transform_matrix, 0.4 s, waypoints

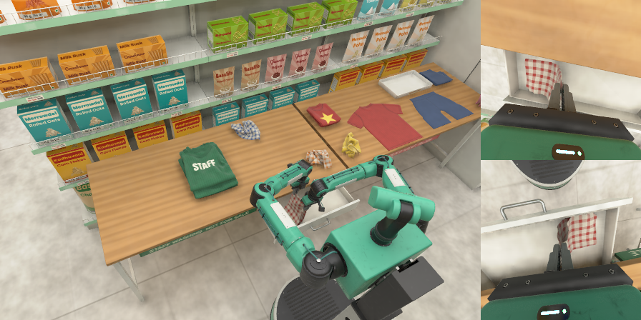R 463 -57 857, 6 10 -99, 0 100 10, 4. L 580 -57 857, -6 10 -99, -1 -100 -10, 5. Base. Camera -149 720 2359, 56 -30 -77, -43 -90 4
right matrix: -0.998 -0.001 0.061 0.463 0.004 0.995 0.096 -0.057 -0.060 0.096 -0.994 0.857; gripper: 0.004
left matrix: 0.998 -0.007 -0.064 0.580 -0.001 -0.995 0.098 -0.057 -0.064 -0.098 -0.993 0.857; gripper: 0.005
base: 0.000 0.000 0.000

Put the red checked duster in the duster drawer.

right matrix: -0.998 0.003 0.061 0.463 0.007 0.998 0.070 -0.105 -0.061 0.070 -0.996 0.819; gripper: 0.002
left matrix: 0.998 -0.006 -0.058 0.581 -0.002 -0.997 0.074 -0.103 -0.059 -0.074 -0.996 0.819; gripper: 0.002
